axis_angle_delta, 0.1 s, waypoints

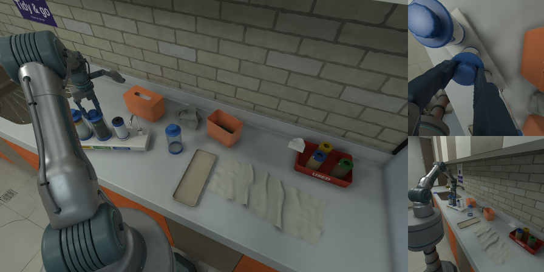R 422 543 205, 0 0 -100, 93 -37 1, 40. Base. Camera 49 -263 901, 56 33 -76, 53 -85 1

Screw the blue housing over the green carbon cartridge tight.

position: 0.0 0.1 0.0; rotation: -0.17 0.32 0.93 1.1; gripper: 3.1
base: 0.0 0.0 0.0
